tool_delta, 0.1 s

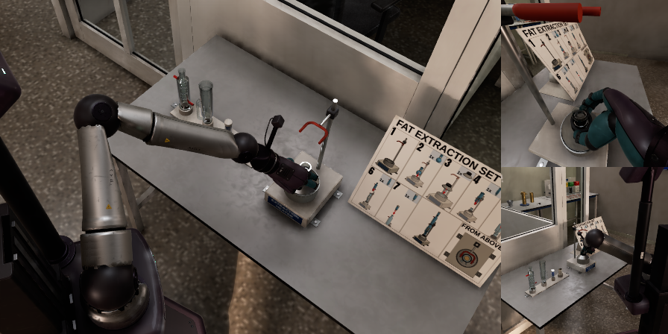R 186 1182 780, 35 82 45, 79 0 -62, 39, tips 15 19 124, 24 73 125, 7 73 125, -10 43 56, -22 41 51. Camera 1313, 3 83 56, 100 -3 0

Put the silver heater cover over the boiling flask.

R499499503500500500485t502523494i499488497m500488496r500500500l501500501
